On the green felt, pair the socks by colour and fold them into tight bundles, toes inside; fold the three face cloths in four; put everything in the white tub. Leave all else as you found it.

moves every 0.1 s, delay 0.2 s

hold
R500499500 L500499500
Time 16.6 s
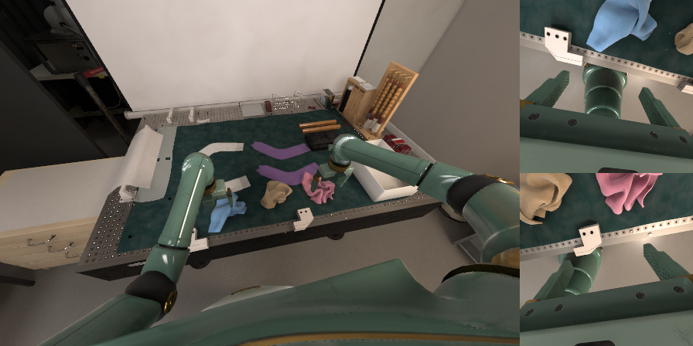C550 R564644352501600500597499524110e606572295 L457641326499600500597501523110e444605257

Re502502500 Le504504501
Re503505500 Le507508501
R500500499 L500501499
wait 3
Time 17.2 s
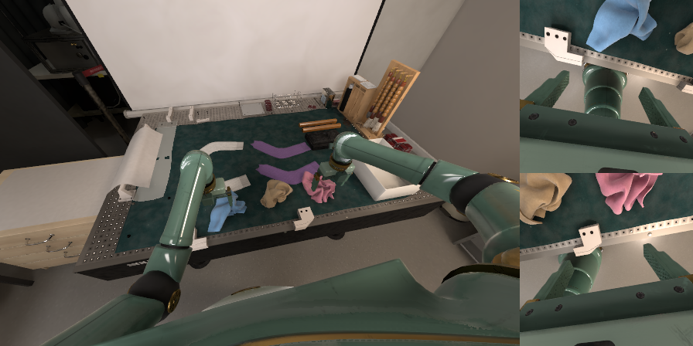C550 R564642351501600500597499524110e607571295 L457639326499600500597501523110e445605257

L500499500
L500499500
hold
L500498501501500500500
L502495505503502500500
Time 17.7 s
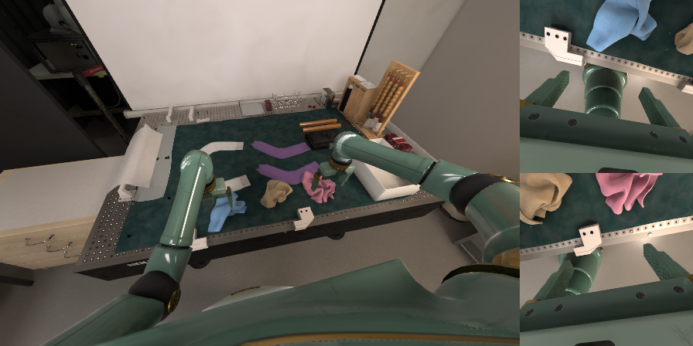C550 R564642351501600500597499524110e607571295 L457639326499600500597501523110e445605258

L505490512505504500500e490499508
L507485517507505500500e482496513
L509482520509507500500e475492516
L511480521510509500500e469487517
L511482518509511500500e463483519
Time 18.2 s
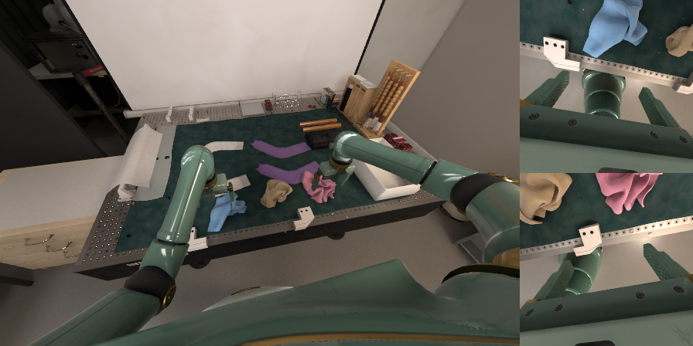C550 R564641351501600500597499524110e607571295 L459633331498600508598500517110e439602262

L509486514508512501500e459478520
L504493508506511501500e455474518
L496500502503510501500e452470516
L486507495499508501500e450466513
L474513489496505501500e450462509
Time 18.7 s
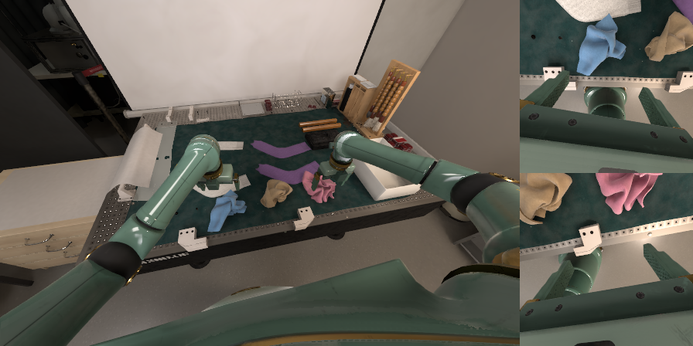C550 R564641351501600500597499524110e607571295 L463627339499597522600502498110e418590272

L463516485494501501500e451459504
L454517482492496501500e454459499
L448517479491493500500e458460495
L445515477492490499500e461462490
L446512477492488498500e466465488
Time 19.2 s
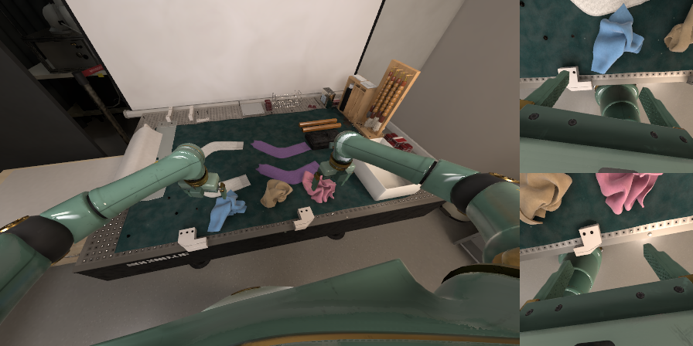C550 R564641351501600500597499524110e607571295 L446634332496599514600504496110e394570273

L451509478493487498500e472470487
L457506480494487498500e477476486
L466504483496489498500e483480489
L475502488497492499500e488485491
L485501492498495500500e493492494
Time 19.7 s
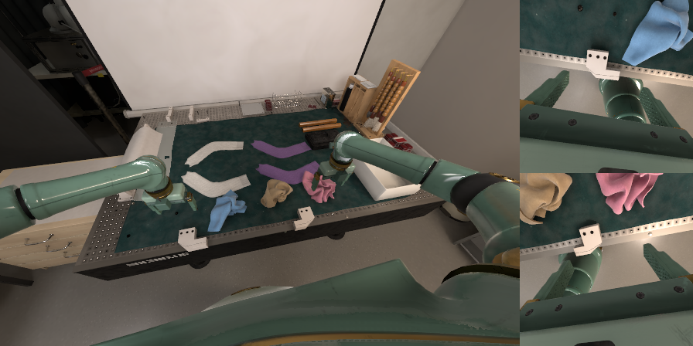C550 R564641351501600500597499524110e607571295 L421640321498600502599502517110e380556266

L494500496e497497497
Le499499499
L500500500500500500500
hold
hold
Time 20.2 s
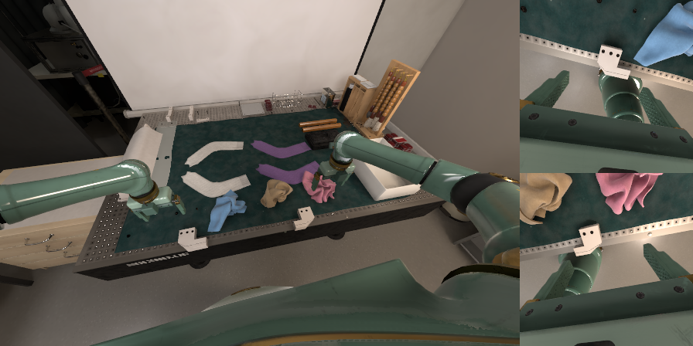C550 R564641351501600500597499524110e607571295 L416640318498600500597502523110e378554265

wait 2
Re501502500 L500499500e499500500
Re502503500 Le498501500
Re503504501 L500499499e497503499
R500498500e503504501 Le497504499
Re503505501 Le497505499
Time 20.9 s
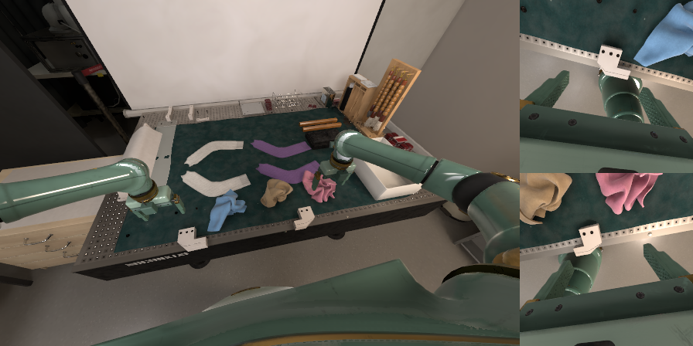C550 R564639351501600500597499524110e608570295 L416638318498600500597502523110e378552264

Re503506501 L500499500e497505499
Re503508501 Le497506499
Re504508501 Le496506499
Re504509501 Le496507499
Re504510501 Le496508499
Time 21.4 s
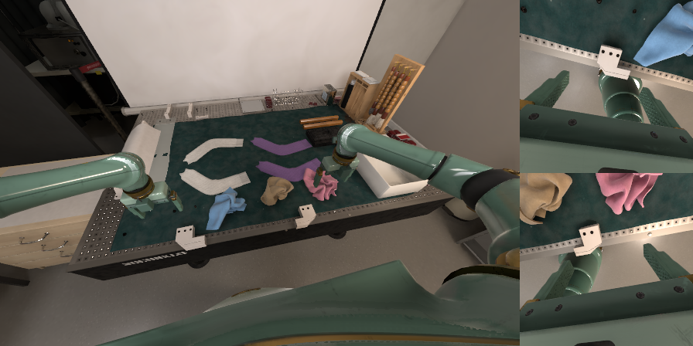C550 R565632350501600500597499524110e610567295 L416632318498600500597502523110e376549263

Re504510502 Le496509499
Re504511502 Le496509499
Re504511502 L500499500e496509499
Re504511502 Le496509499
Re504511503 Le496510499
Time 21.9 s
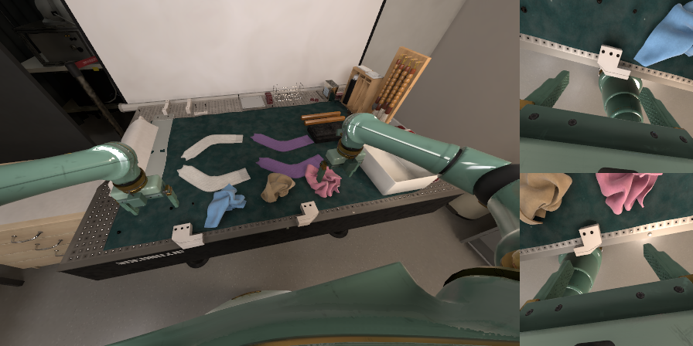C550 R565623349501600500597499524110e612563294 L416622316498600500597501523110e375544261

Re504512503 Le496511499
Re503512503 Le496511499
Re503512503 Le496510499
Re503512503 Le496510500
R500499499e503513503 L500500499e496511500
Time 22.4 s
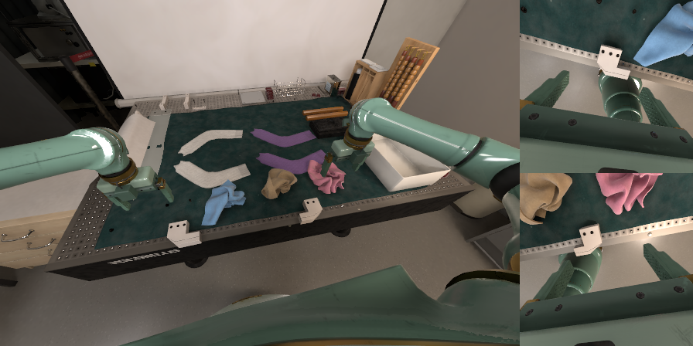C550 R566612347501600500597499524110e615558293 L417611314498600500597501523110e373538259

Re503512504 Le496511500
Re502513504 Le497511500
Re502513504 Le497511500
R500500500e502513504 Le497511500
Re502513504 Le497511500
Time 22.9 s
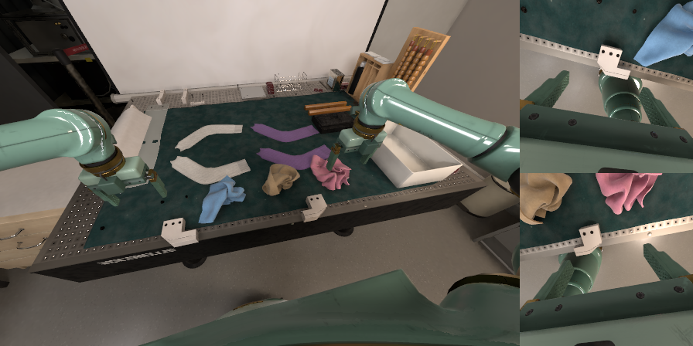C550 R566600344501600500597499524110e617553292 L418599311498600500597501523110e372533256

Re502512504 Le497511501
Re501512505 Le497511501
Re501513505 Le498511501
Re501513505 Le498511501
Re501513505 Le498511501
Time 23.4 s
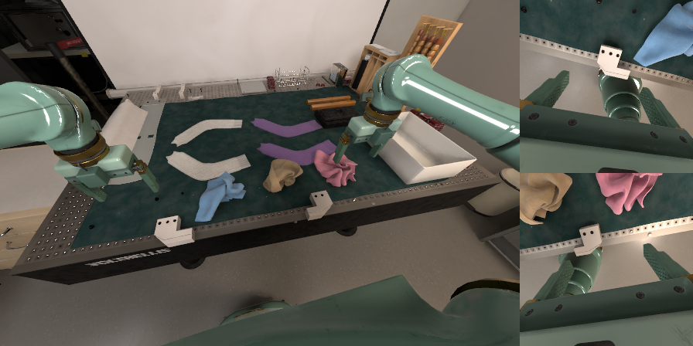C550 R567588340501600500597499524110e618548290 L418587307498600500597501523110e371527252

Re501513505 L500500499e498512501
Re500513505 Le497512502
R500501499e500511505 Le498510502
Re500511505 Le499509502
Re500510505 Le499509502
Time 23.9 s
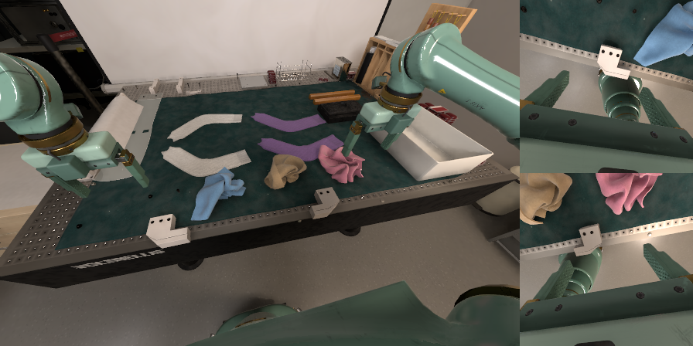C550 R568578336501600500597499524110e620543289 L419577303498600500597501523110e371522249

Re500508504 L500501500e499507501
Re500506504 Le499506501
hold
R500501500e499505503 Le499505501
Re499506503
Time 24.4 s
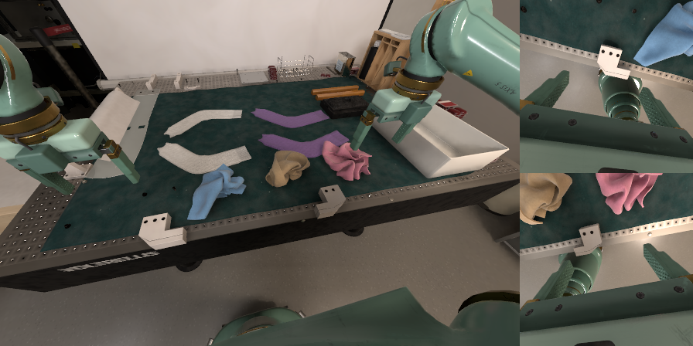C550 R569570332501600500597499524110e621539287 L420569299498600500597502523110e371517246

hold
hold
hold
hold
hold
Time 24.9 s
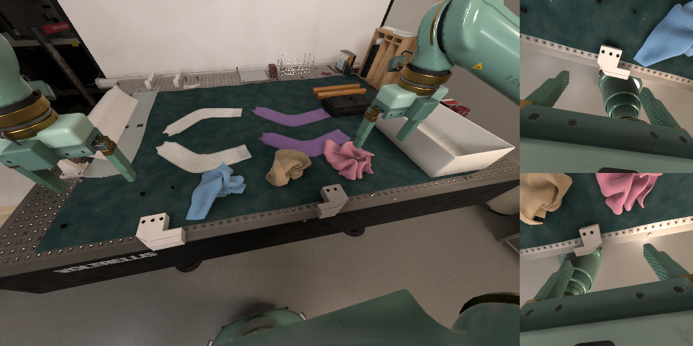C550 R569568332501600500597499524110e621539287 L420567299498600500597502523110e372517245

hold
B501500499
B504501497
B508503494
B512504490
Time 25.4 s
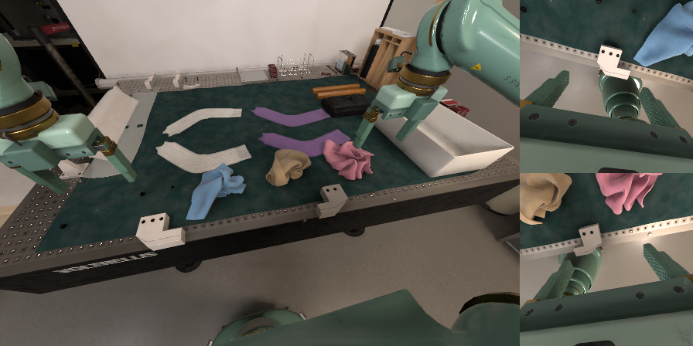C550 R569568332501600500597499524110e620539288 L420567299498600500597502523110e371517246

B516505487
B519506485
B522506483
B524507481
B525508480
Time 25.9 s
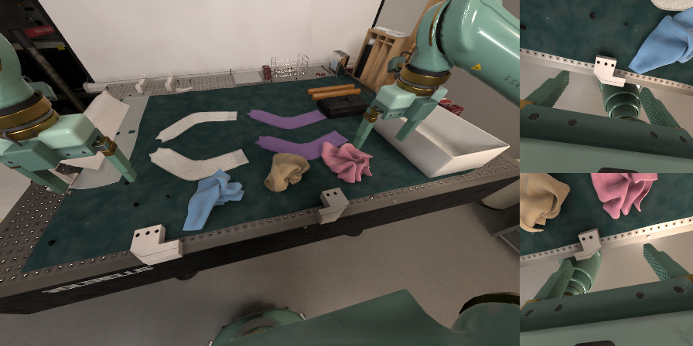C550 R569568332501600500597499524110e621539288 L420567299498600500597502523110e372517246

B526508479
B527508479
B527508479
B526507480
B525507481
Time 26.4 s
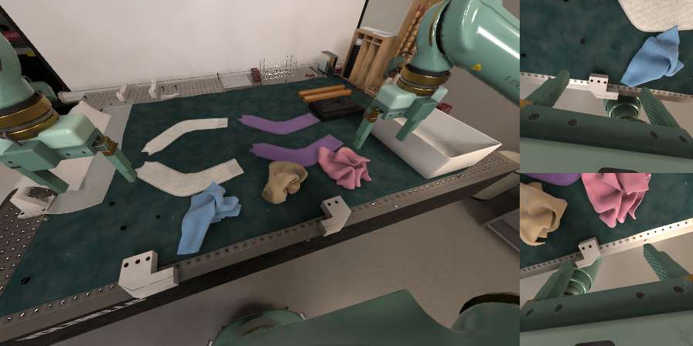C550 R569568332501600500597499524110e621539287 L420567299498600500597502523110e372517245

B522507482
B519506484
B516505487
B513504490
B509502493
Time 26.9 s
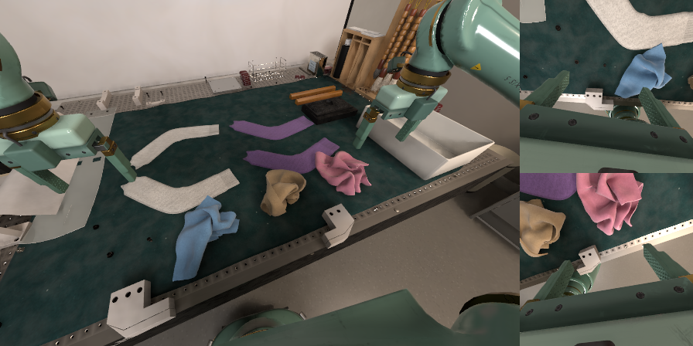C550 R569568332501600500597499524110e621539287 L420567299498600500597502523110e372517245

B505501496
hold
hold
hold
hold
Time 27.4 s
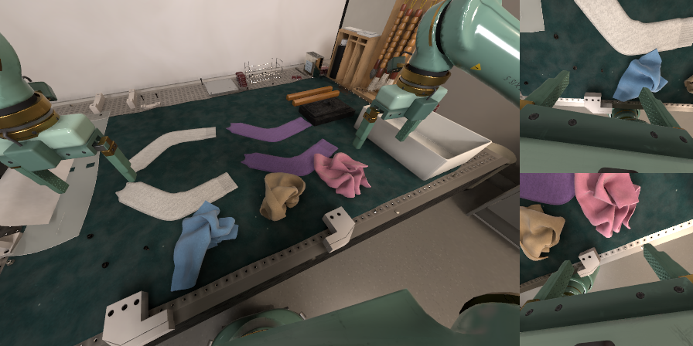C550 R569568332501600500597499524110e621539287 L420567299498600500597502523110e372517246

L497500505500507500497
L494500511500513500494
L493500513500516501500
L493501513500517501497
L492502514501517501500
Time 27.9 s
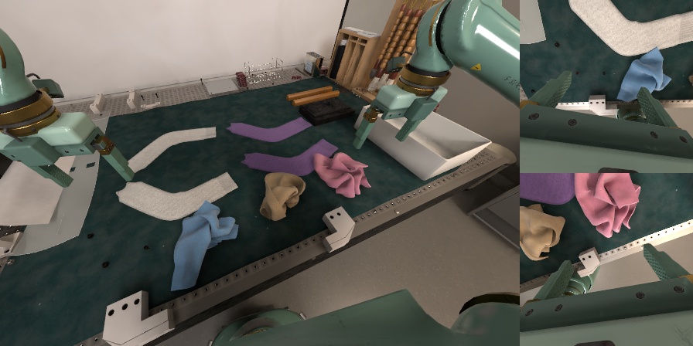C550 R569568332501600500597499524110e621539287 L419567302498600500600502508104e372518247

L492503514501516501497
L492503514501516501500
L492503514500516501497
L492503514500516502500
L492503514501515502497
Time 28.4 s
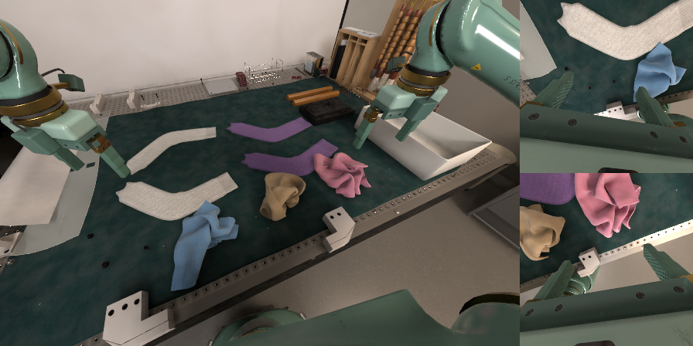C550 R569568332501600500597499524110e621539287 L414569310497600501597503478095e373522251

L491504514501515502500
L490505514501516502497
L490506514500516503500
L490507514500515503496
L491507514500515502500
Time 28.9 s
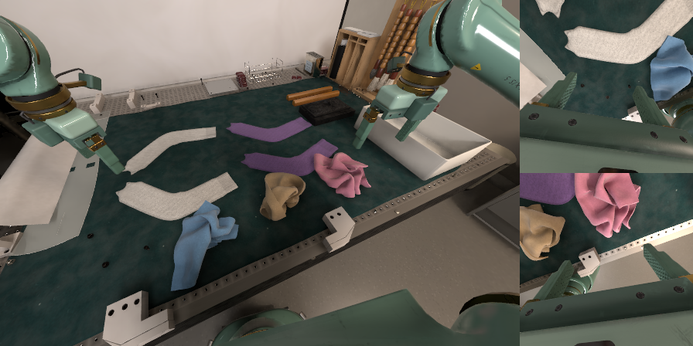C550 R569568332501600500597499524110e621539287 L409572317494600502587507451089e375526255

L491507513500515502497
L491507513501515503500
L491507513501515503497
L490508513500515503500
L490508514500515503497
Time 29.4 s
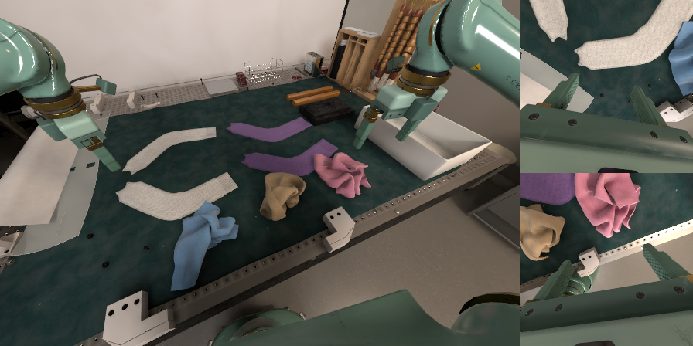C550 R569568332501600500597499524110e621539287 L404576324490599505570510429079e377531259

L490509514500515504500
L490509514500515504496
L490510514500514504500
L491510514499514504497
L490511514499514504500
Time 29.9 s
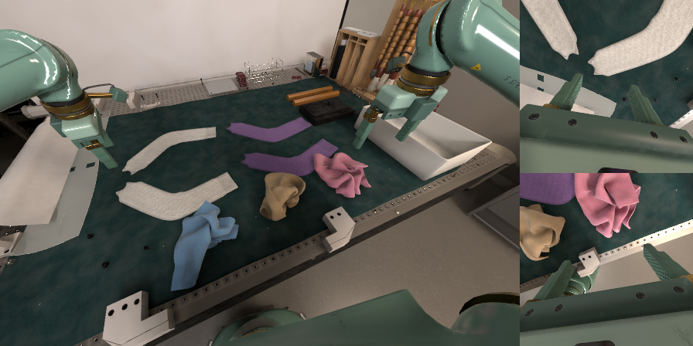C550 R569568332501600500597499524110e621539287 L399581332486599507548513413072e379536263

L489511513499515504496
L489511513500515504500
L489512513500514504497
L489513513499514504500
L488512514499514504496
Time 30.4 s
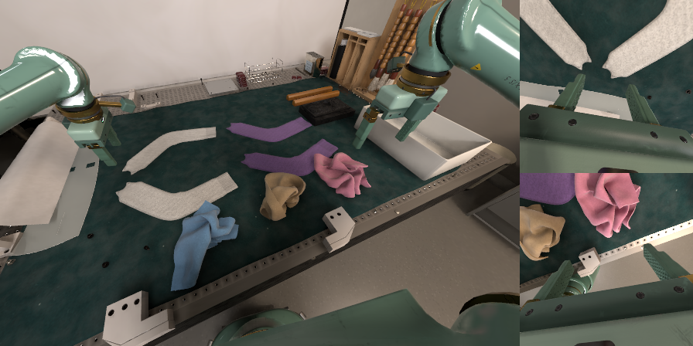C550 R569568332501600500597499524110e621539287 L393587339481598509522513403062e383541267

L488512514499514505500
L488512514499514505497
L489513514498514505500
L488514515498514505496
L488518515499513505500
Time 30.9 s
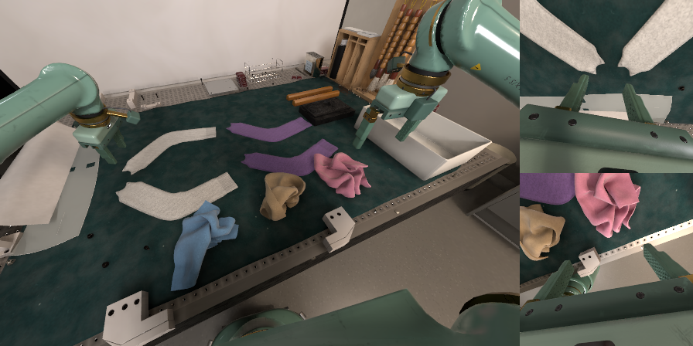C550 R569568332501600500597499524110e621539287 L387594347476597510496510401055e388546271

L487523514499513505497
L486530514499513506500
L487536514499513506496
L488540515499513506500
L489538514499512506500
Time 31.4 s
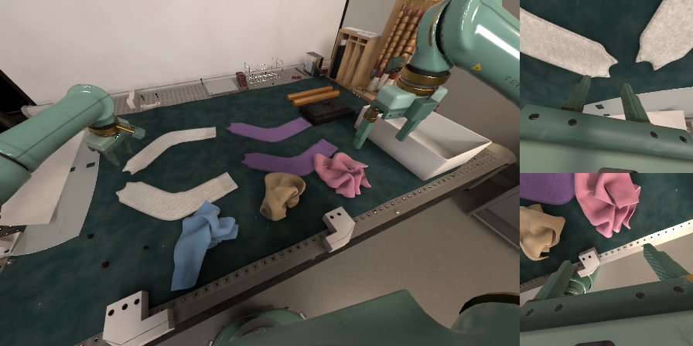C550 R569568332501600500597499524110e621539287 L380607354470595513472504404044e395552276

L493523509499508505500
L497507504
hold
hold
L501502501501500500500
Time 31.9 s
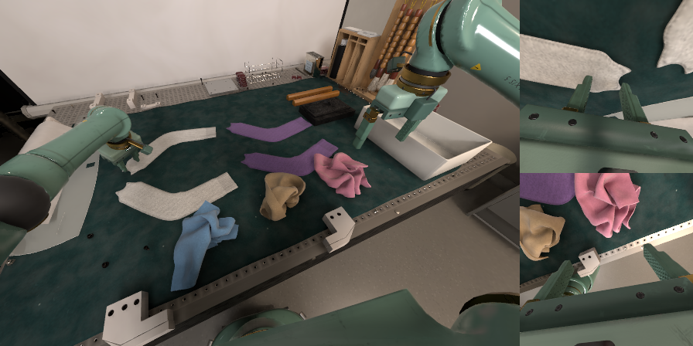C550 R569568332501600500597499524110e621539287 L376618358466593515461500408044e403556280

L502504503
L502504503
L502503503
L502503503
L503503503
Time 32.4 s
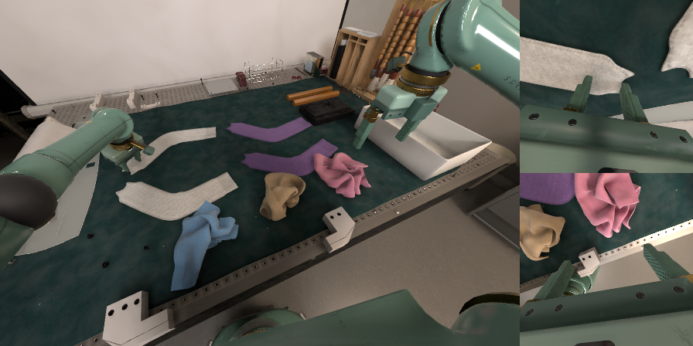C550 R569568332501600500597499524110e621539287 L377620360466593515461501408044e406556281

hold
L501501501
hold
hold
L500502500
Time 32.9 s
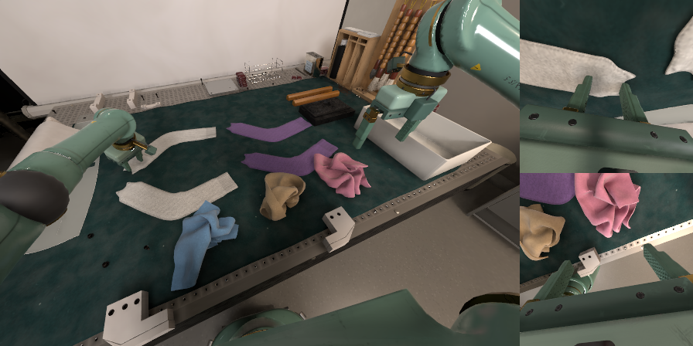C550 R569568332501600500597499524110e621539288 L378620361466593515461501408044e409556283

L500504500
hold
hold
hold
L500504500500500500490
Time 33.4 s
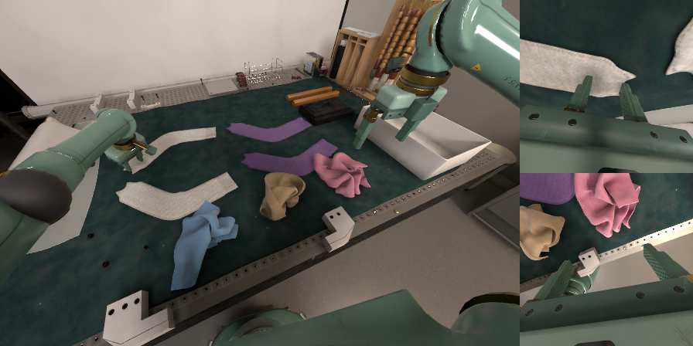C550 R569568332501600500597499524110e620539288 L378620361466593516461501408043e410556283

hold
hold
L499504498499500500497
hold
hold
L499504497499500500490
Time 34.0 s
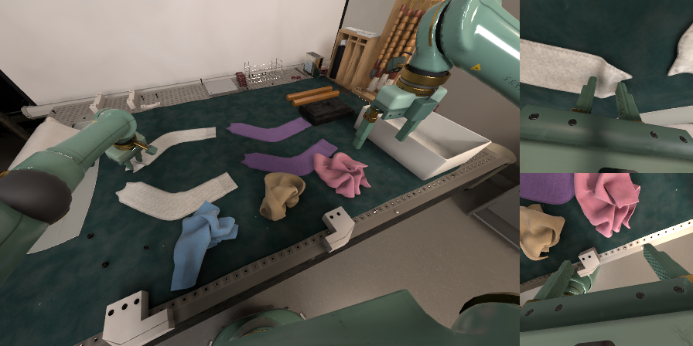C550 R569568332501600500597499524110e620539288 L378620361467593516460502408031e410556283

L499504497499500500490
hold
hold
L499504497499499500492
hold
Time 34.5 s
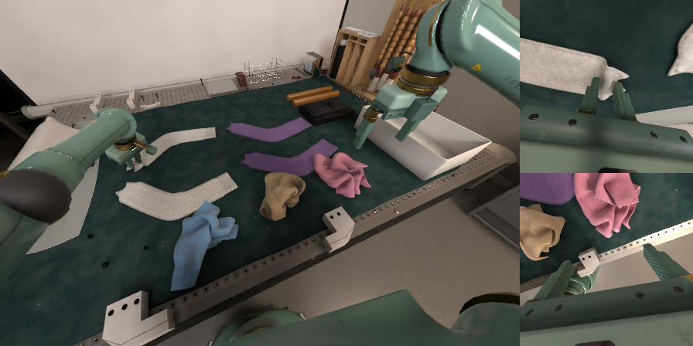C550 R569568332501600500597499524110e620539287 L378620361467593516460502408022e409556283

hold
hold
L499504497499500500494
hold
hold
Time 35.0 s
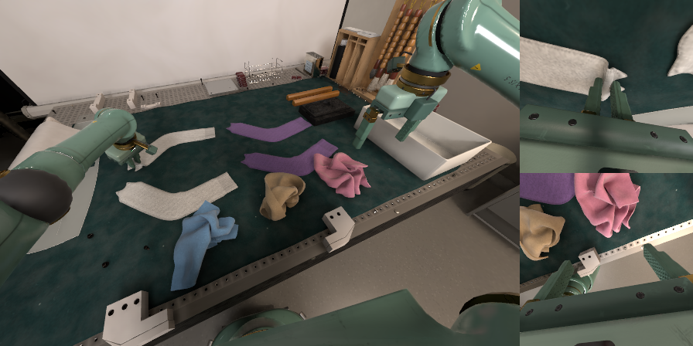C550 R569568332501600500597499524110e620539287 L378620361467593516461502408009e410556283

hold
L499504498499500500497
hold
L499504498499500500503
hold
L498504498499500500495
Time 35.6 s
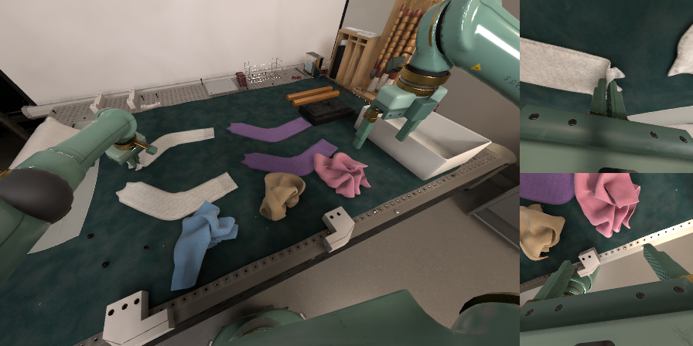C550 R569568332501600500597499524110e620539288 L378620361467593516461502408004e410556284

hold
hold
hold
hold
L498504497
hold
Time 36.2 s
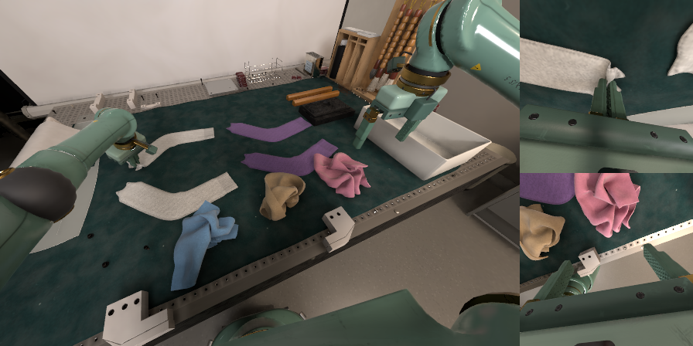C550 R569568332501600500597499524110e620539288 L378620361467593516461501408003e411556284

hold
hold
hold
L501492497500499500500
L503481497500498500500
L505472497501498500500
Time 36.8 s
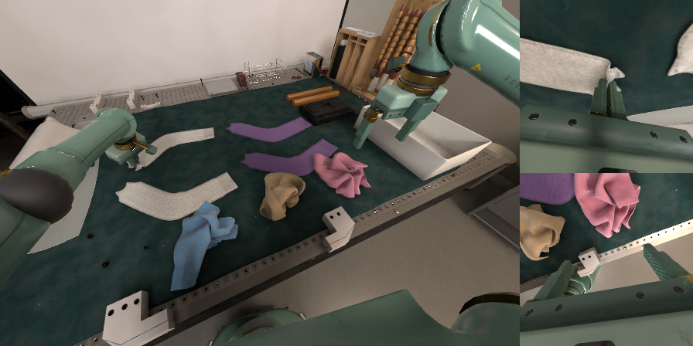C550 R569568332501600500597499524110e620539287 L378619361466593516461501408003e408556282

L507470497500498500500
L508470497500498499500
L507472497500498499500
L503482498
L501493499500499500500
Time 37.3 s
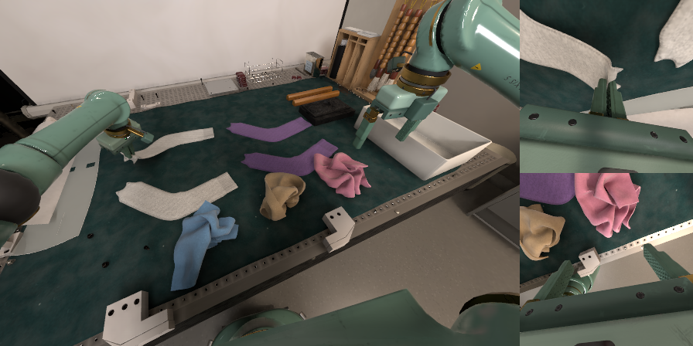C550 R569568332501600500597499524110e621539287 L382605360466593515464503407003e401551280

hold
hold
hold
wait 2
L506485501503498499500
L511469502506496498500e489486496
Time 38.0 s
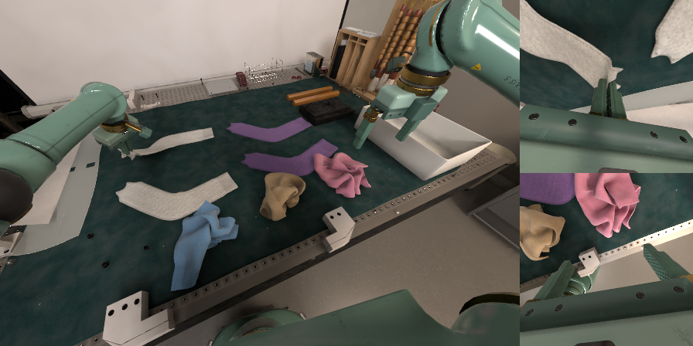C550 R569568332501600500597499524110e621539287 L382603360466593515465503406003e401551280

L512461502507495498500
L512463501506495497500
L512465501506494497500
L513465501507493497500
L513465501507493497500
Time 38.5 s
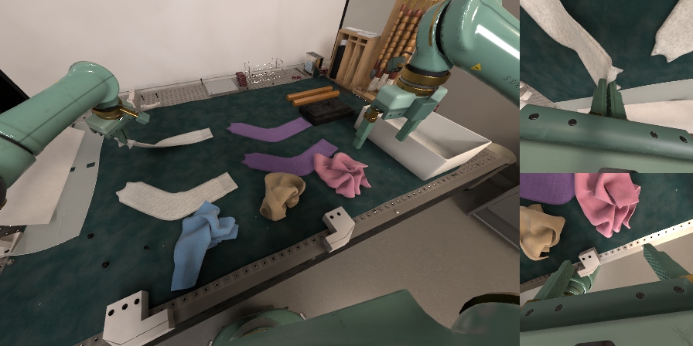C550 R569568332501600500597499524110e621539287 L387588361468592522472513405003e396544278

L513465501506493496500
L513467500505493495500
L514468500506493495500
L513469500506492496500
L513471499505492495500
